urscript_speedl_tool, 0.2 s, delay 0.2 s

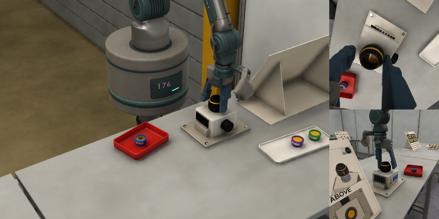R 183 974 1523, 0 100 0, 70 0 -72, 68. Base. Camera 1082, -1 54 84, 100 1 0

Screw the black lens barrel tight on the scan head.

speedl(in_tool([0.023, 0.001, 0.001, 0.00, -0.01, -0.66]), a=5)
rq_move(62)
set_base([0.000, 0.000, 0.00])
